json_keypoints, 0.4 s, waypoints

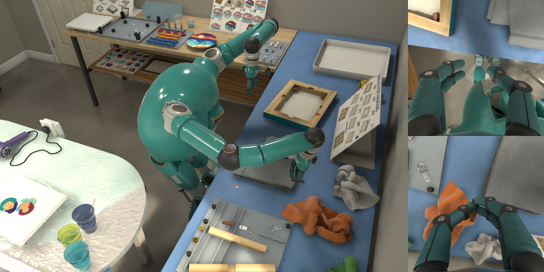R 568 -255 945, -19 4 -98, -26 96 9, 0, tips 0 -8 145, 12 5 145, -12 8 146. L 293 137 1052, 0 1 -100, -1 -100 -1, 40, tips 0 29 146, 12 -28 147, -12 -28 147. Base. Camera 606 -1232 2027, -29 69 -67, 94 33 -7
{"right": {"points": [591.3, -259.2, 1062.7, 571.0, -264.4, 944.1, 565.8, -245.2, 945.8], "thumb": [0.0, -8.4, 144.6], "index": [11.5, 5.0, 145.1], "middle": [-11.5, 8.3, 146.4]}, "left": {"points": [292.8, 136.5, 1172.2, 293.2, 107.4, 1052.0, 293.6, 167.3, 1052.4], "thumb": [0.0, 29.1, 145.7], "index": [11.5, -27.9, 146.6], "middle": [-11.5, -27.9, 146.6]}, "base": [0.0, 0.0, 0.000]}

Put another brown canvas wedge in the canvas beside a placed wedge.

{"right": {"points": [591.3, -259.4, 1062.6, 571.1, -264.9, 944.0, 565.8, -245.2, 945.8], "thumb": [0.0, -6.6, 143.7], "index": [11.5, 4.7, 145.4], "middle": [-11.5, 5.9, 145.5]}, "left": {"points": [292.8, 136.7, 1172.2, 293.2, 107.3, 1052.0, 293.6, 167.7, 1052.4], "thumb": [0.0, 29.0, 145.7], "index": [11.5, -27.6, 147.0], "middle": [-11.5, -27.6, 147.0]}, "base": [5.9, 18.3, 0.045]}
